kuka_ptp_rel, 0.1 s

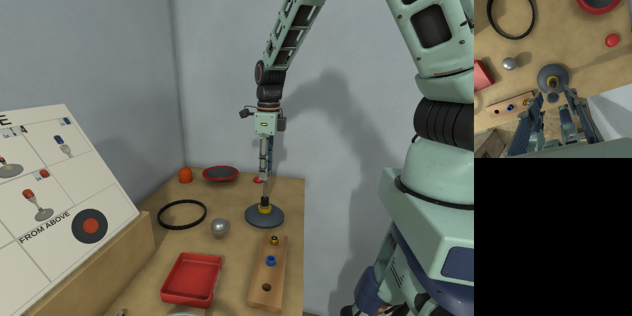R joints -29 34 -62 122 42 48 126, 398 -152 174, 0 0 -100, -9 -100 0, 51. Torso joints 453. Base. Camera 315 494 455, 25 -90 -35, -97 -26 -1

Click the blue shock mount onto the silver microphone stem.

PTP_REL {A1 -1.66, A2 -2.28, A3 -1.27, A4 -0.37, A5 -2.66, A6 0.74, A7 -1.52}
